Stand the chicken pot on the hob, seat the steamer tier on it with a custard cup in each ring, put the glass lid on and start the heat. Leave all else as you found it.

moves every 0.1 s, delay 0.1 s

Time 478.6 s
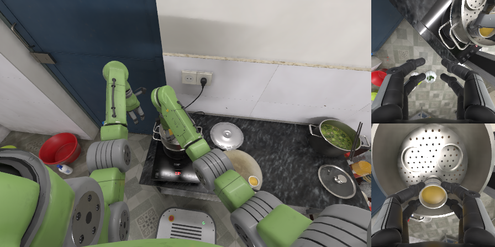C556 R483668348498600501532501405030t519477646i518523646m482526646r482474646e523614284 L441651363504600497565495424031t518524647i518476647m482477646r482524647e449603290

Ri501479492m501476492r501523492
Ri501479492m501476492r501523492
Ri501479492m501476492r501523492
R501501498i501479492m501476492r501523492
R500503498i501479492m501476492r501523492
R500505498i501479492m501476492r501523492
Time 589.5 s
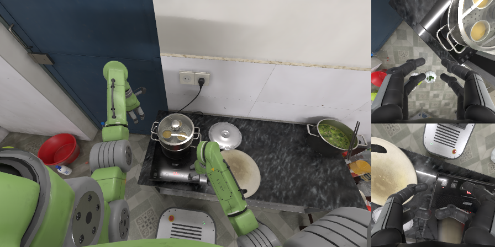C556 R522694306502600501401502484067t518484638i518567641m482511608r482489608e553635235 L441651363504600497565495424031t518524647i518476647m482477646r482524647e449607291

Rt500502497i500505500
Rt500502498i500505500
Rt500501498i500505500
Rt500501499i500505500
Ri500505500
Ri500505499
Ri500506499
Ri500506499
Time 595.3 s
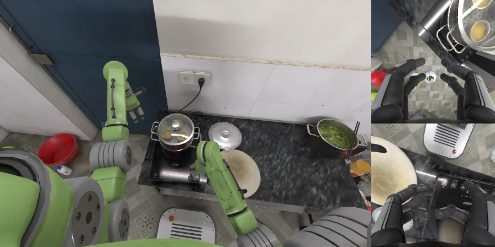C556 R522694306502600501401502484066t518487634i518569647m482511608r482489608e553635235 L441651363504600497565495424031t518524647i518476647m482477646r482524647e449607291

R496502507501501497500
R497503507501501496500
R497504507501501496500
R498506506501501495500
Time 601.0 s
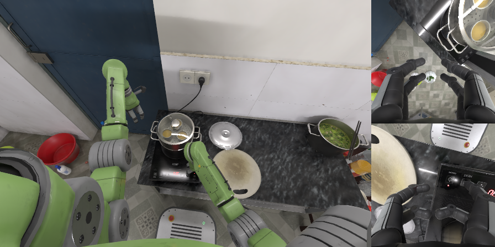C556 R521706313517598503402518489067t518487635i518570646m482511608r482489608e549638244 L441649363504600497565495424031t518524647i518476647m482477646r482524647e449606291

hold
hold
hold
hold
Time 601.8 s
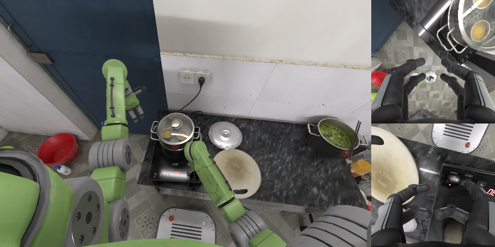C556 R523704313518598504402518489067t518487635i518570646m482511608r482489608e549638243 L441649363504600497565495424031t518524647i518476647m482477646r482524647e449606291

R521502497
R514506498
R507508499
R502509499
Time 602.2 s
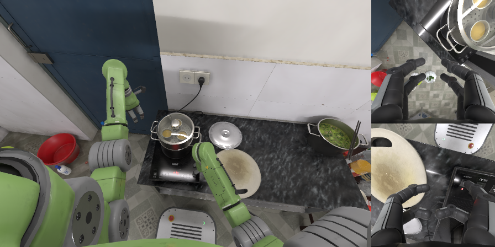C556 R529705312518598504402518489067t518487635i518570646m482511608r482489608e551638240 L441649363504600497565495424031t518524647i518476647m482477646r482524647e449606292

R500509499
R500505499
R501503499
hold
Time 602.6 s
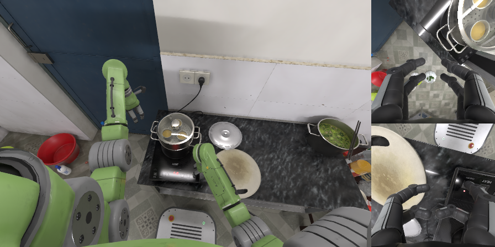C556 R530708312517598504402517489067t518487635i518570645m482511608r482489608e551638240 L441649363504600497565495424031t518524647i518476647m482477646r482524647e449606292

Ri500501500
hold
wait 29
R501498499
R501493499
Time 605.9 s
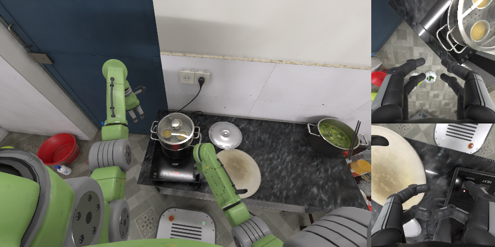C556 R530708312517599503402517488067t518487635i518571645m482511608r482489608e551638240 L441649363504600497565495424031t518524647i518476647m482477646r482524647e449606292

R500489500
R500488500
R500493498
R501497498
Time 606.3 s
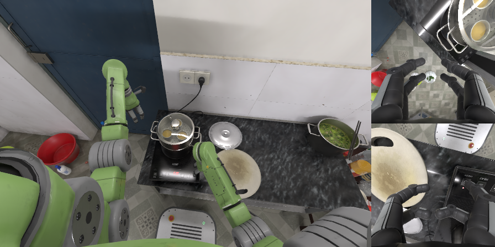C556 R530704312518598504402518489068t518487635i518572645m482511608r482489608e551638240 L441649363504600497565495424031t518524647i518476647m482477646r482524647e449606291

R501499499
hold
R499500500
R493500500
R486500501
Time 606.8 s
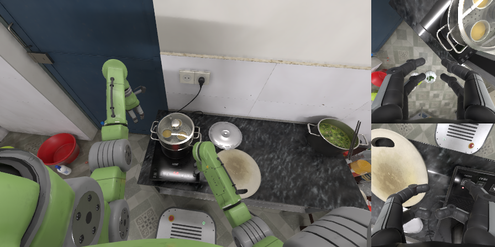C556 R530704312518598504402518489068t518487635i518571645m482511608r482489608e551638240 L441649363504600497565495424031t518524647i518476647m482477646r482524647e449606291

R482502501
R481504501
R487507500
R495509499
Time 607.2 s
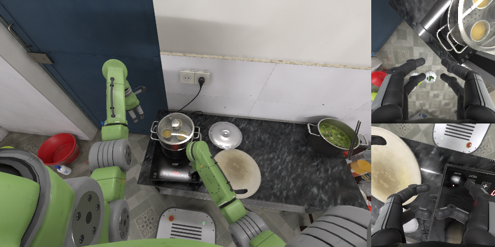C556 R523705313518598504402519489068t518487635i518571645m482511608r482489608e549638243 L441649363504600497565495424031t518524647i518476647m482477646r482524647e449606291

R499510499
R500510499
R501507498
R502506498
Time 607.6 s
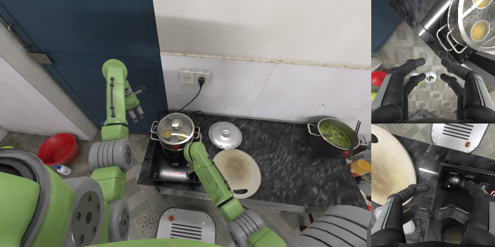C556 R521708314517598504402517488068t518487635i518571645m482511608r482489608e548639244 L441649363504600497565495424031t518524647i518476647m482477646r482524647e449606291

hold
hold
R502499498
R502493498
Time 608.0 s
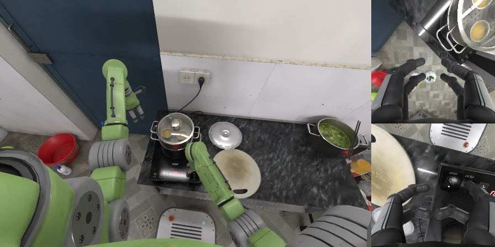C556 R521708314515599503402516488068t518487635i518571645m482511608r482489608e548639245 L441649363504600497565495424031t518524647i518476647m482477646r482524647e449606292

R503486499
R505482499
R510481498
R515483496
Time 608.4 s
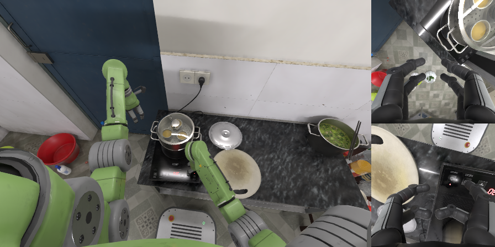C556 R522703313517598504402518489068t518487635i518572645m482511608r482489608e549638243 L441649363504600497565495424031t518524647i518476647m482477646r482524647e449606291

R515486497
R513490498
R508495498500500499500
hold
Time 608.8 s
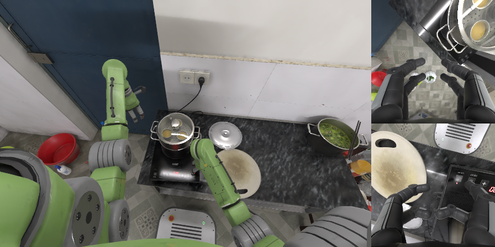C556 R528697312517598504402518489068t518487635i518572645m482511608r482489608e551636241 L441649363504600497565495424031t518524647i518476647m482477646r482524647e449606291

hold
hold
hold
hold
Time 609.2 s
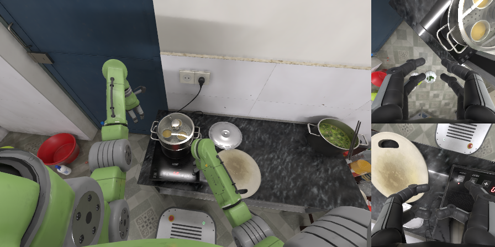C556 R528697312518598504402519489068t518487635i518571645m482511608r482489608e551636240 L441649363504600497565495424031t518524647i518476647m482477646r482524647e449606291

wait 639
Rm500500501r500500501
Rt500493505i500501500m500503511r500497511
Rt500476512i500501501m500520531r500480531
Rt500455513i500502501m500546537r500454537
Rt500451507m500556526r500444526
Rt500464500m500541510r500459510
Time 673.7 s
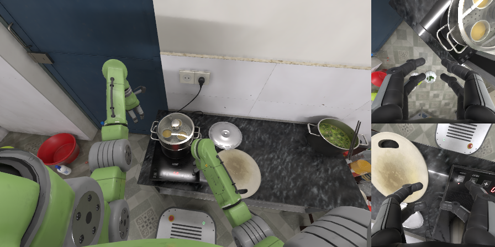C556 R528697312518598504402519489093t518464647i518573646m482529638r482471638e551636240 L441649363504600497565495424031t518524647i518476647m482477646r482524647e449606291

Rt500480497m500523499r500477499
hold
Rr500496499
R501499499t500499500 Lt500503500i500497500m500497500r500502500
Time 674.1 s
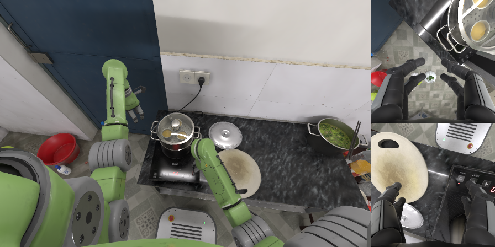C556 R528697312518598504402519489126t519427647i518574646m482572647r482428647e551636240 L441649363504600497565495424031t518524647i518476647m482477646r482524647e449606291

R505496500500501501500m500501500 L497499498t500508500i500492500m500492500r500508500
R510491500500501502500 L494499497t500513500i500487500m500486500r500513500
R515487500500501503500 L491499496t500516500i500483500m500483500r500517500
R518484501500502504500 L489498496t500518500i500481500m500481500r500518500e496495498
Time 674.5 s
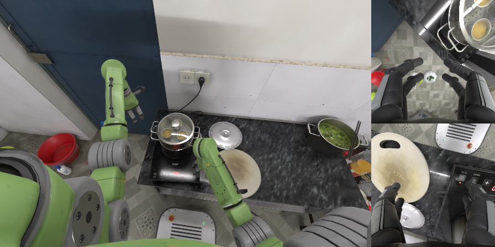C556 R530695312517598504402517490126t519426647i518574646m482574646r482426646e551636239 L440649363504600497565495424045t518531647i518470647m482470647r482530647e448606291

R521482501500503505500 L487498496t500518500i500481500m500481500r500519500
R523480501500503505500 L485499496t500518500i500481500m500481500r500519500e495493498
R523481500499502504500e501497499 L484501496t500518500i500481500m500481500r500519500
R521480501499502504500 L485500496t500518499i500481499m500481499r500519499
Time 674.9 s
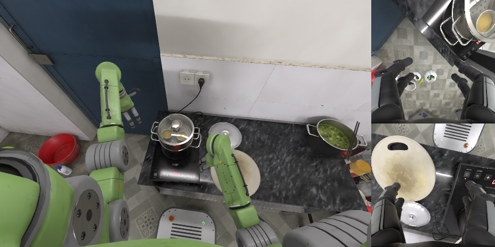C556 R539691313510599503401510493126t519426647i518574646m482574647r482426646e552635237 L434652361504600497565495424089t518553647i518448647m482447647r482552647e446606290

R520483501499502504500 L486501496t501513500i500484499m500484499r500516499
R519483501500502504500 L488498497
R516487500500502503500 L490499497t500506500i500496500m500496500
R512489500499502502500 L492498497t500503500
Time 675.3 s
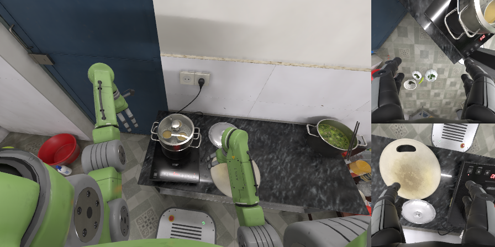C556 R547682314503600502400503496126t519426647i518574646m482574647r482426646e552633237 L428652360505600497565495424126t519572647i518426646m482426646r482573646e444606290

R507494499499501501500 L495498498
Lt500499500
hold
hold
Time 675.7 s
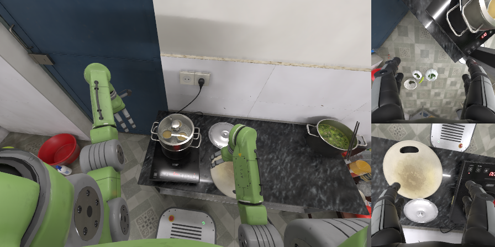C556 R550680314501600502400501497126t519426647i518574646m482574647r482426646e552632238 L425651360504600497565495424126t518574647i518426647m482426646r482574646e443606290

hold
hold
hold
hold
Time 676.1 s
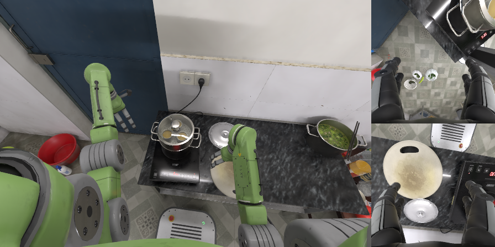C556 R550680314501600502400501497126t519426647i518574646m482574647r482426646e552632238 L425651360504600497565495424126t518574647i518426647m482426646r482574646e443606290

hold
hold
hold
hold
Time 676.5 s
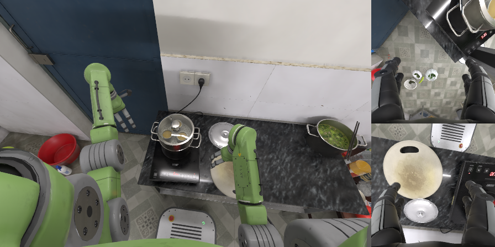C556 R550680314501600502400501497126t519426647i518574646m482574647r482426646e552632238 L425651360504600497565495424126t518574647i518426647m482426646r482574646e443606290

done
